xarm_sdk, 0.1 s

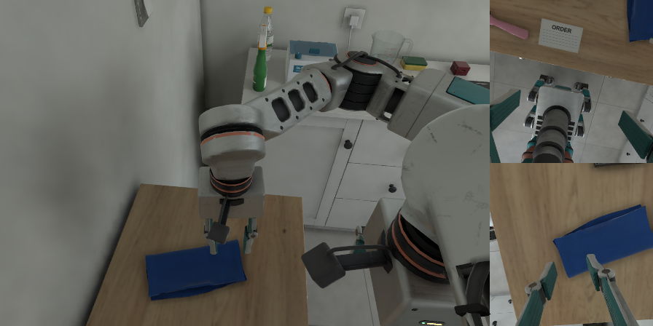R 595 -199 990, 0 0 -100, 99 13 0, 49. L 419 -18 1136, 0 0 -100, 0 -100 0, 144. Camera 563 139 1551, 3 -70 -71, -100 -8 4
right.set_servo_cartesian([594.8, -199.4, 990.0, -179.9, 0.2, 97.4])
right.set_gripper_position(291)
left.set_servo_cartesian([418.5, -17.9, 1136.3, 179.8, 0.1, 0.1])
left.set_gripper_position(850)

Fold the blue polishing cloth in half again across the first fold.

right.set_servo_cartesian([586.1, -210.2, 989.0, -180.0, 0.2, 107.2])
left.set_servo_cartesian([418.4, -17.9, 1136.5, 179.9, 0.1, 0.1])
